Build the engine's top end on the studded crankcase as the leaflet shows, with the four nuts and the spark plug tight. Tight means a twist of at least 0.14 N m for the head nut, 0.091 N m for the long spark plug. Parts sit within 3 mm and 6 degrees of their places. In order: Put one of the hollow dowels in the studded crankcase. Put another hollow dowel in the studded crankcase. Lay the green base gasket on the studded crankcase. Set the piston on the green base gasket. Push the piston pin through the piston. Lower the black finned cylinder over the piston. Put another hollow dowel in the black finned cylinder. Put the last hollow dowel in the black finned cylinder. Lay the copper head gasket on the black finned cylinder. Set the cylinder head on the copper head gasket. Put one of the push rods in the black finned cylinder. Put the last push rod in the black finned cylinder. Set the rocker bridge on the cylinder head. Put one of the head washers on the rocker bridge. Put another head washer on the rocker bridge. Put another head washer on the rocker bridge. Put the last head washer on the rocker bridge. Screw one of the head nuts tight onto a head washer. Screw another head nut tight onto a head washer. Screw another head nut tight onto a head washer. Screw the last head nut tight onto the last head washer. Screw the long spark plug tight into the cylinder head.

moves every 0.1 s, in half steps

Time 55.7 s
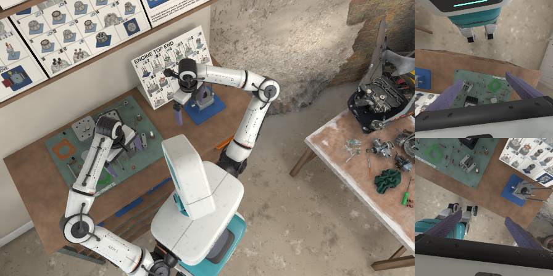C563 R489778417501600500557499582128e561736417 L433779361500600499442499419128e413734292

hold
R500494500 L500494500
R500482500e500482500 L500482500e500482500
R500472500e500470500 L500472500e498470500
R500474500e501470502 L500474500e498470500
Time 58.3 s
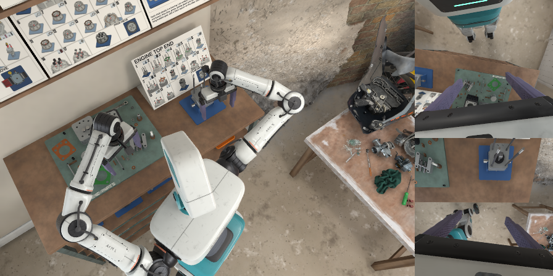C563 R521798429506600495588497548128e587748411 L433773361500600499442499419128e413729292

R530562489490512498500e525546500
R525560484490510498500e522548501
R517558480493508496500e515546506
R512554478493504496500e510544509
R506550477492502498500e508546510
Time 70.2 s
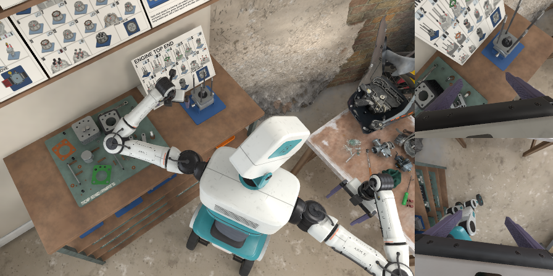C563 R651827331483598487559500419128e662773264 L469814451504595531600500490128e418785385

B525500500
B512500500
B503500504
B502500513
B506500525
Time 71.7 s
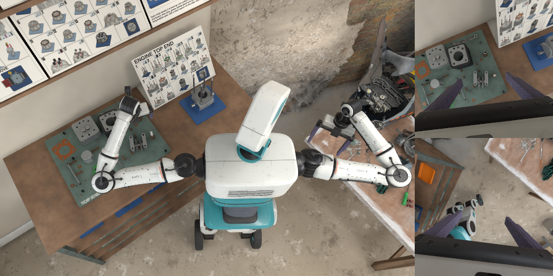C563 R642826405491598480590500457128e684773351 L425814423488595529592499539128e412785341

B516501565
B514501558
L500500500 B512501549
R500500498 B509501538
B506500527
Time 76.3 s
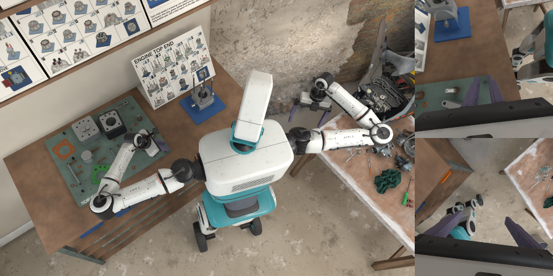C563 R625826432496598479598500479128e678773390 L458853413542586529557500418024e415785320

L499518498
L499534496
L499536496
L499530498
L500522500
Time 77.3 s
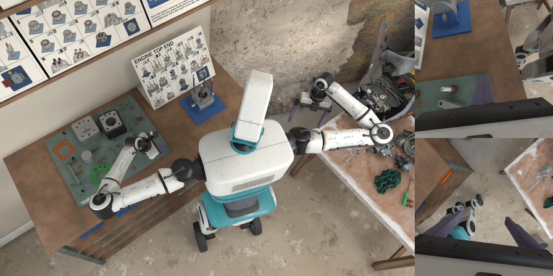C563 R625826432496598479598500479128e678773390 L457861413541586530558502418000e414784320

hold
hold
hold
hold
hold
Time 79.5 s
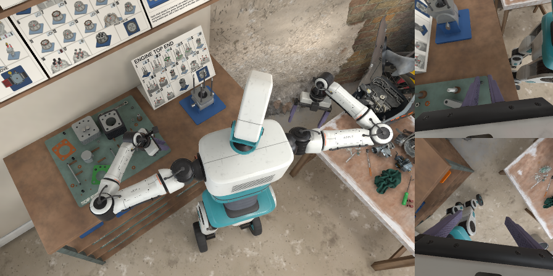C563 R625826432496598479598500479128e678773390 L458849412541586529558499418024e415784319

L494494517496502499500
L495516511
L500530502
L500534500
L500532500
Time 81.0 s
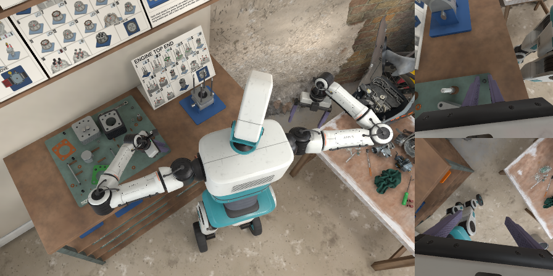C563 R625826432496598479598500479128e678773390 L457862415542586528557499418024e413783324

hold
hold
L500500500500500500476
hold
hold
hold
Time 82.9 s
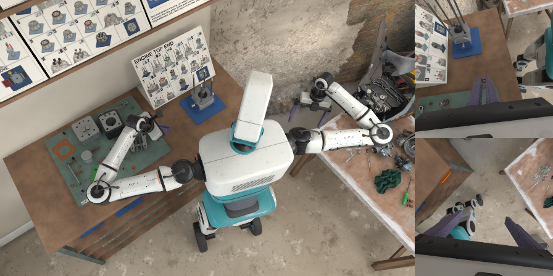C563 R625826432496598479598500479128e678773390 L464829426539585535557508418010e410781332

L551430567512500501500
L551432568510500501500e491460584
L551434568509500498500e497456584
L552436571e504454590
L555440569501500496500e513452594
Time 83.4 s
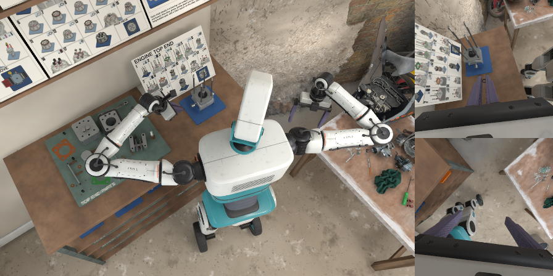C563 R625826432496598479598500479128e678773390 L478811445539583541557514419010e409770357

L556440572499498496500e524448595
L558444572495498495500
L560454575491500496500
L560464575486500497500
L555478568484498498500
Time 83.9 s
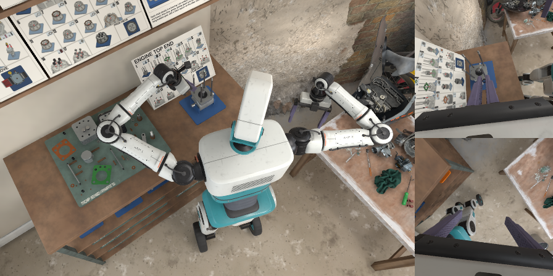C563 R625826432496598479598500479128e678773390 L495797464541584534557505418010e419757385

L550486556486498499500
L536494538492500498500
L519500521496500499500
L508508510
L503516503
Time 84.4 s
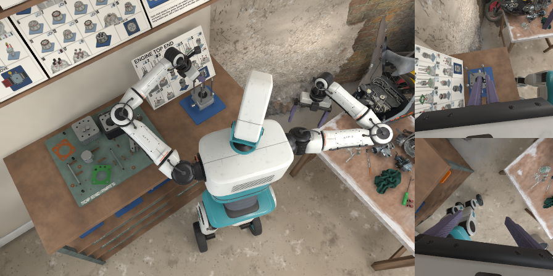C563 R625826432496598479598500479128e678773390 L503796474542587527558498418010e429754398

L500518500
L498516500
L498510500
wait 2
L500500500
L498502500
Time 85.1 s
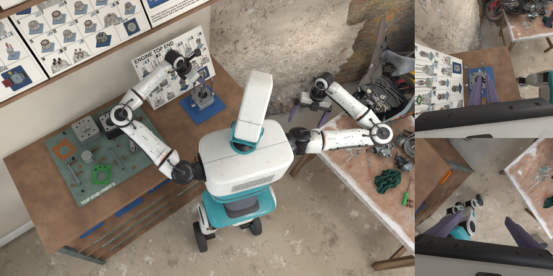C563 R625826432496598479598500479128e678773390 L503799474542587528558498419010e428756398

L497502497501500502500
L499504498
L500504498
L500506498
L500506500
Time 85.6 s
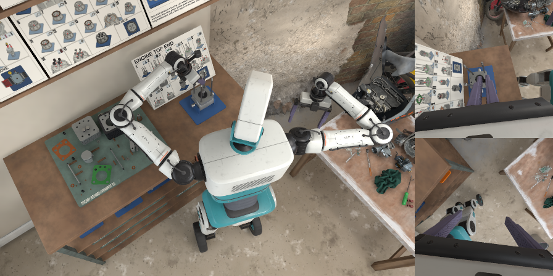C563 R625826432496598479598500479128e678773390 L503801473541587528558499418010e428756397

L500506500e500496498
L500508500
L500506500
L498506500
hold
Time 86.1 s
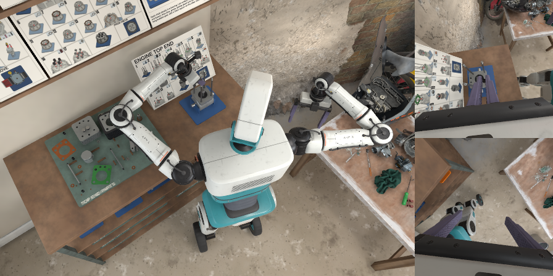C563 R625826432496598479598500479128e678773390 L503802473541587528558499418010e427756397

L500502500
hold
hold
L500520498
L500542498
L500552498
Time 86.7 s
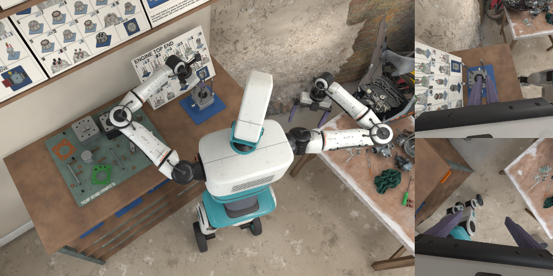C563 R625826432496598479598500479128e678773390 L503807473541587528558499419010e427758397

L500550498
L500548498
L500548498
L499550498
L499550496
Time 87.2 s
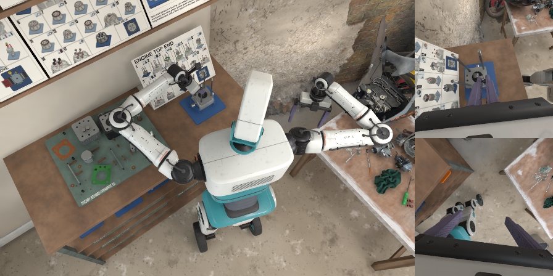C563 R625826432496598479598500479128e678773390 L503820473541587529558500419010e425764397

L499552496e496516501
L499554496e498514501
L499552496
L499550498
L500542498
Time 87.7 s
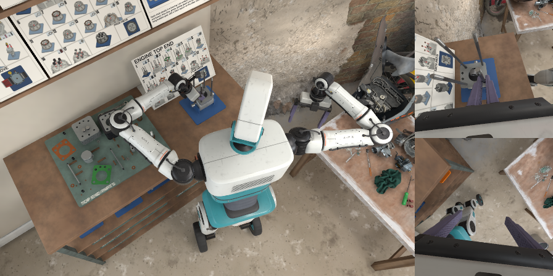C563 R625826432496598479598500479128e678773390 L503834473541586529558500419010e424769398

L500536498
L499524498
L499516498
L499514498
L499514498
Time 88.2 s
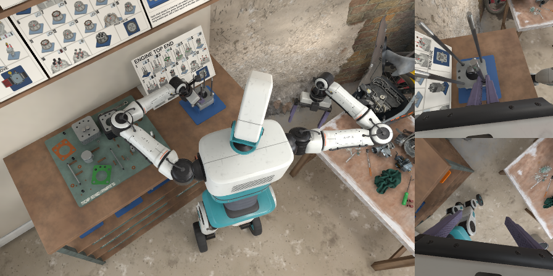C563 R625826432496598479598500479128e678773390 L503840473541587529558499419010e424772398

hold
hold
hold
L499506498498500500515
L499506498498500500510
L499504498
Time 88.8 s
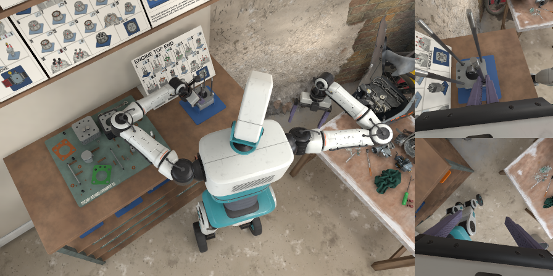C563 R625826432496598479598500479128e678773390 L503840473542586529558499419010e424772398

L499502498
L498490501500500502500
L500478502
L501472502
L502476500
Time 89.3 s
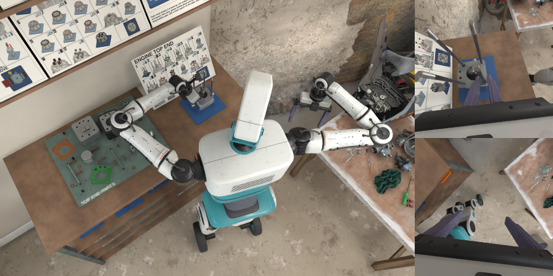C563 R625826432496598479598500479128e678773390 L503836473541587528558499418020e424770398

L500486500
hold
hold
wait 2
L500500500e496528501
Le495550503
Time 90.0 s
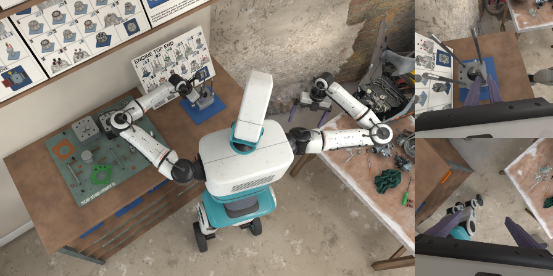C563 R625826432496598479598500479128e678773390 L503835473541587528558499418020e424772398

Le496552501
Le499550504
Le501550502
Re500498500 Le503548503
Le505536503
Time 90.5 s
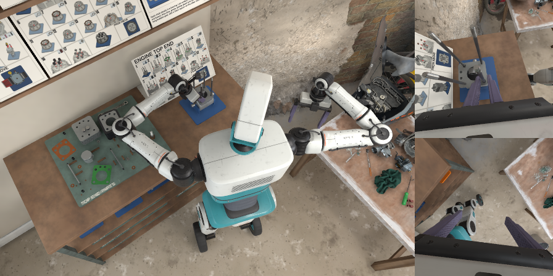C563 R625826432496598479598500479128e678774390 L502835473541587528558499418020e424786399

hold
hold
hold
hold
L500470500
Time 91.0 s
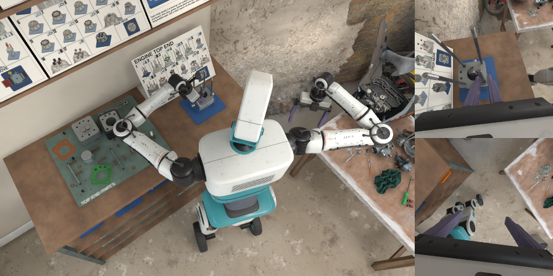C563 R625826432496598479598500479128e678773390 L503835473541587528558499418020e424788399

L500438500
L500416500
L500406500
L500398502
L499396504
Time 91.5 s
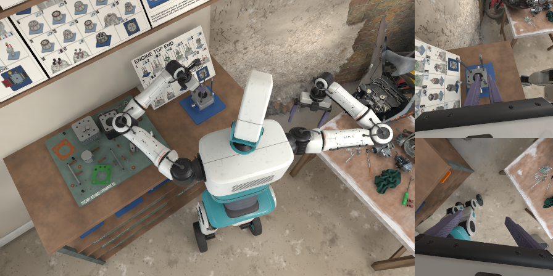C563 R625826432496598479598500479128e678773390 L502810473541587528558499418020e426778401

L492398498
L483408487
L454438468
L426468450
L413482443
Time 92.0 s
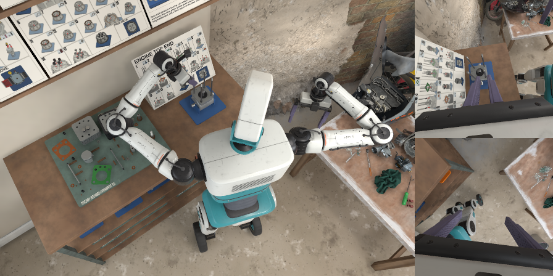C563 R625826432496598479598500479128e678773390 L490792465541587528558499419020e423770396

L414484441e456502427
L421486445
L428488449
L438494458
L452496469
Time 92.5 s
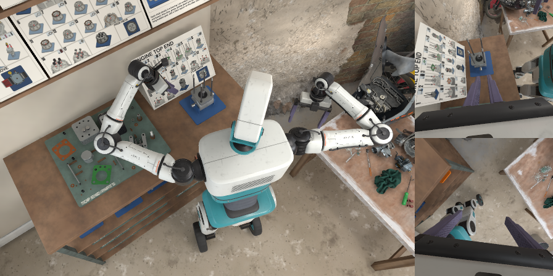C563 R625826432496598479598500479128e678773390 L471789452542586529558499419020e413772378

L475498485
L493500496
hold
hold
hold
L490502499500496500500
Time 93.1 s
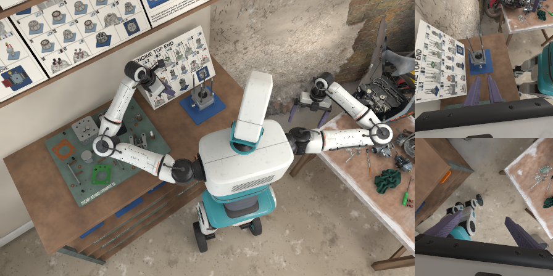C563 R625826432496598479598500479128e678773390 L469789451541587528558499418020e412772376

L468506496498484501500
L436512490493470502500
L406518480491454504500
L380522468489440503500
L359526452487428503500
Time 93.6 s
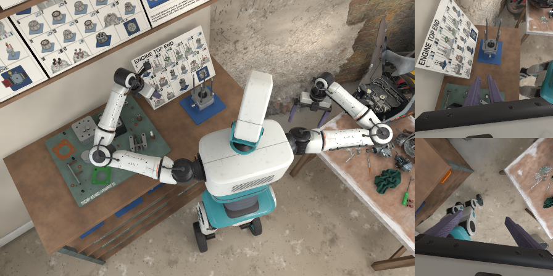C563 R625826432496598479598500479128e678773390 L449793447529589534582496443020e409774364

L350530433486420505500
L348530416486416505500
L354528401487414503500
L366526392489416503500
L387522391491422504500
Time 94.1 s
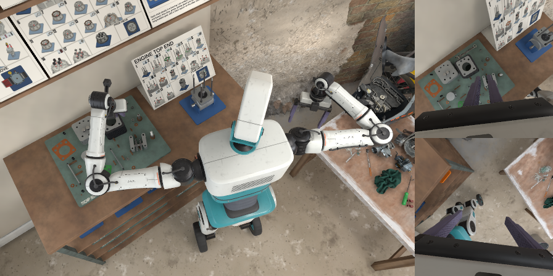C563 R625826432496598479598500479128e678773390 L408801423499594535598495518020e409778337

L410518399493434504500
L433512415493448504500
L455508439495462503500
L477504467498480501500
L492502490
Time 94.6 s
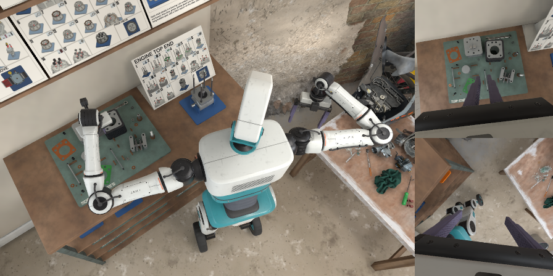C563 R625826432496598479598500479128e678773390 L392804403483595527582498558020e413780323

hold
hold
L500500500
hold
hold
L500500500500498500500e503490495
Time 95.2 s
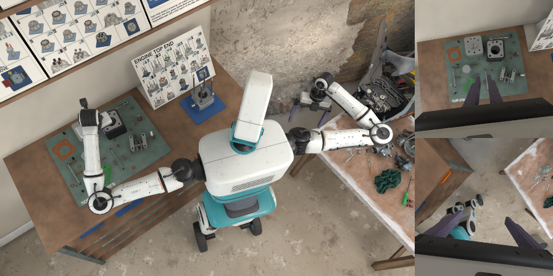C563 R625826432496598479598500479128e678773390 L392804403483595526582499558020e413780324

Re500500500 Le506484491
Le507482489
hold
Le506482491
Le507478489
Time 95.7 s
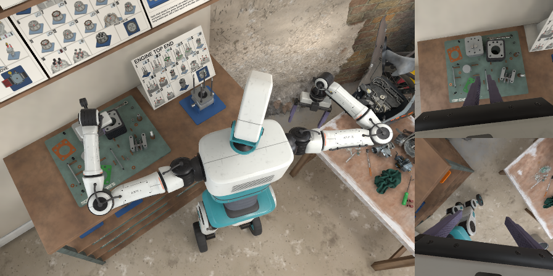C563 R625826432496598479598500479128e678773390 L392804403483595526581499559020e414775321

Le510472486
Le510474486
Le512468486
Le514462485
Le517460484
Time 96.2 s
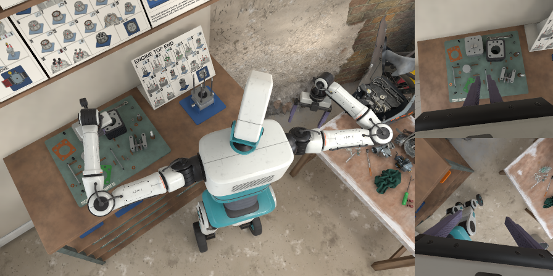C563 R625826432496598479598500479128e678773390 L392804403482595526581499559020e417767318

Le518458486
hold
hold
hold
hold
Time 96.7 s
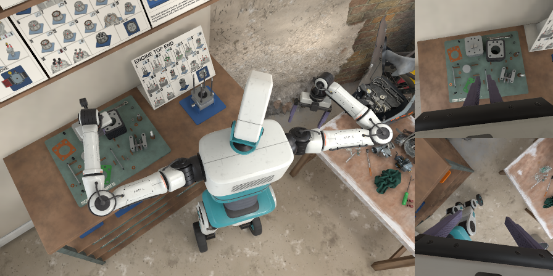C563 R625826432496598479598500479128e678773390 L392804403483595526581499558020e419762316

Le495512503
Le488530507
Le484538513
Le484540515
Le486538515
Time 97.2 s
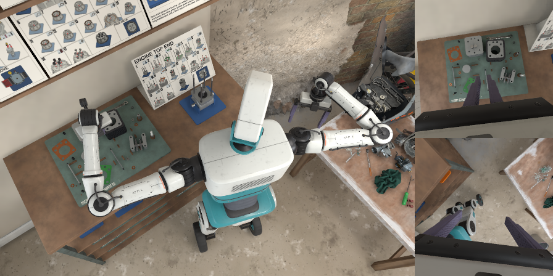C563 R625826432496598479598500479128e678773390 L392804403483595526581499558020e416769318

Le488532516
Le491526512
Le494518509
Le493518511
Le493518511
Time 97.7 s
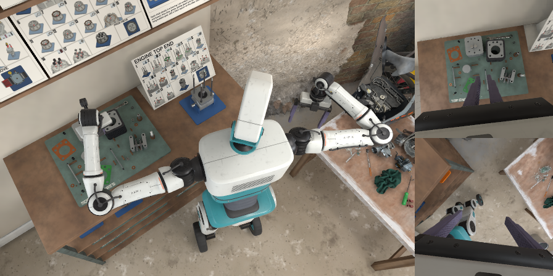C563 R625826432496598479598500479128e678773390 L392804403483595526581499558020e414776321

hold
hold
hold
B498500497
B492500486
B482501470
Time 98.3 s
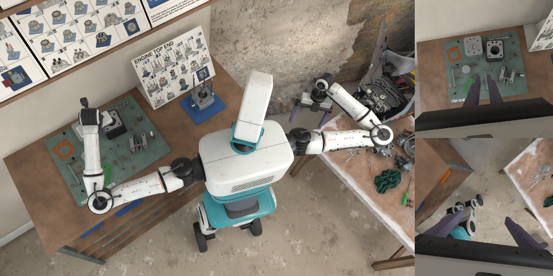C563 R626826430496598479597499477128e679773387 L393804405483595526582499557020e414777323

R503500497 L502498499 B472501455
L502498499 B464501443
R501500496 B461502436
R500500498 L502500500 B460503435
L500500500500502500500 B463502440
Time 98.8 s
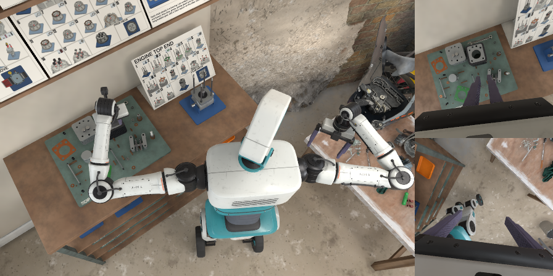C563 R644827393491598480590500457128e685773339 L410804418489595529592499539020e413777334

B469502449
B478501463
L497502503 B488500480
R499500504
R499500504 L498502500500498500500
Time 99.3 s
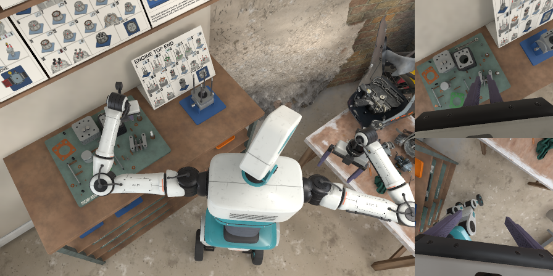C563 R650826371489598482585500447128e685773312 L421804423493595530596499526020e413777340

hold
hold
hold
hold
hold
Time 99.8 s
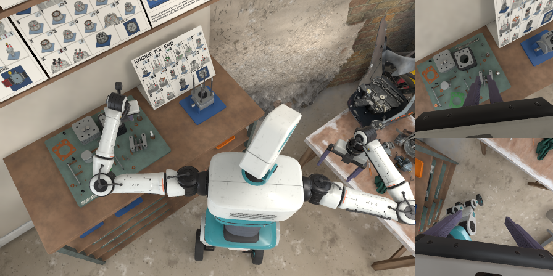C563 R650826371489598482585500447128e685773313 L420804423492595530596499527020e413777339

L469506498503492505500
L437512496508486508500
L415518495512480511500
L400524495514478512503
L395532498514478512500
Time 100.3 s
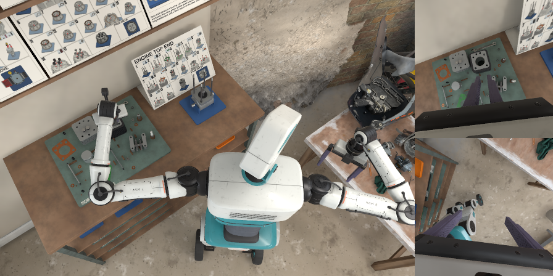C563 R650826371489598482585500447128e685773313 L400808422479591536591504542020e415775330

L397538501513478514500e508500461
L400542504516480512500
L401544508516482512500
L404546513514482512500
L405546517514482510500
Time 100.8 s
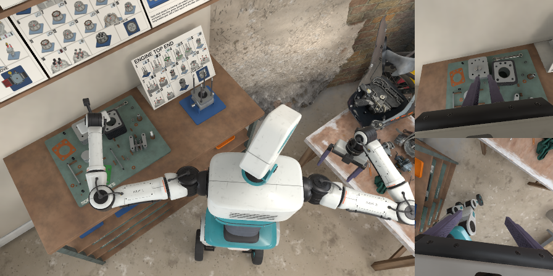C563 R650826371489598482585500447128e685773313 L373820424463583542581506559023e416774324

L406546522514484510500
L406546522512486509500
L405548524513486507500e492516533
L405548526515486508500
L405546524514488510500
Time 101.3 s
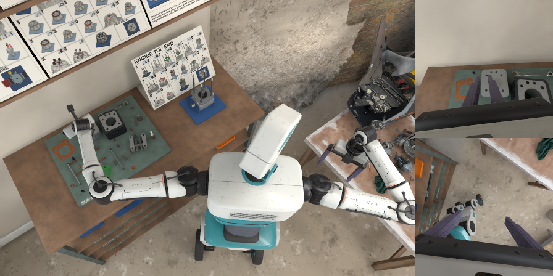C563 R650826371489598482585500447128e685773313 L347833430452575546572504569023e414777332

L404544519512488509500
L411540519513488507500
L418538521513490507500
L436532517509492506500
L455528514507494504500
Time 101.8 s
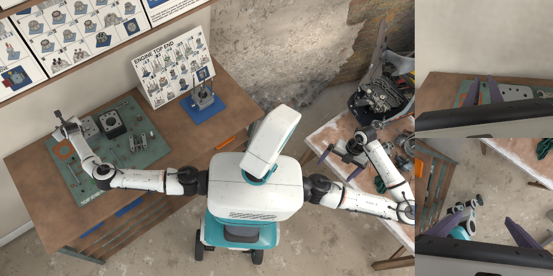C563 R650826371489598482585500447128e685773313 L326843434444568548565501576023e413781347

L475530510
L486536505
L495538503
L500536502
L502522500
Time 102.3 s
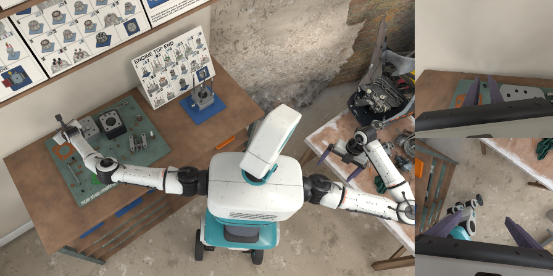C563 R650826371489598482585500447128e685773313 L323853435443567548565500576023e414784354

hold
hold
hold
L496516501500498500500
L494532500
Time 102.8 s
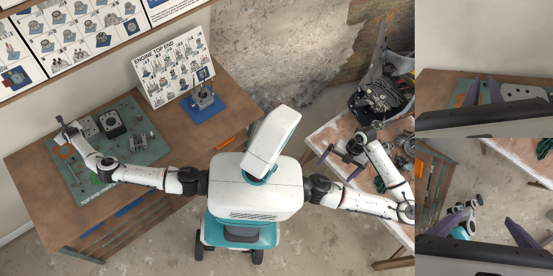C563 R650826371489598482585500447128e685773313 L323855435443567548564500577023e414785355

L496534501
L496526499
L498518500
L500514500
hold
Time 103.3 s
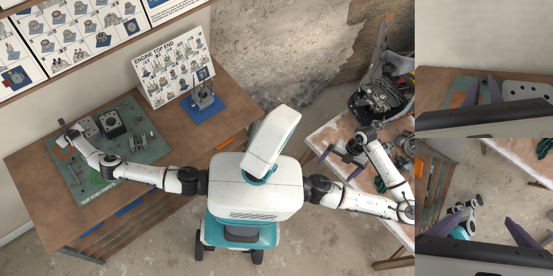C563 R650826371489598482585500447128e685773313 L322861435443567548564500577023e415788358

hold
hold
L500500500500500500477
hold
hold
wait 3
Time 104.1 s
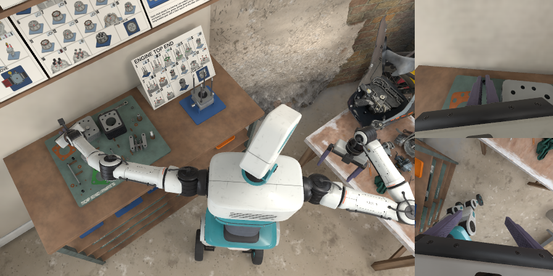C563 R650826371489598482585500447128e685773313 L322861435443567548564500577010e415788358

hold
hold
L500470500
L502438500
L506418501
L513416505
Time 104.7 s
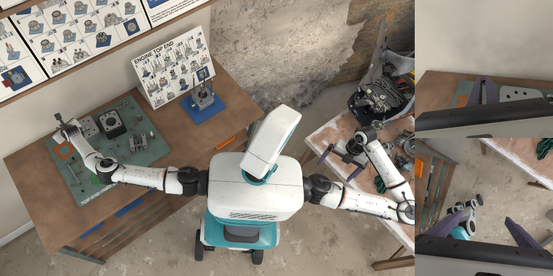C563 R650826371489598482585500447128e685773313 L323848435443567548564500577010e414784353

L532422510502498500500
L556430514
L577436515500498500500
L590444519500496500500e498494460
L598450521e501498471
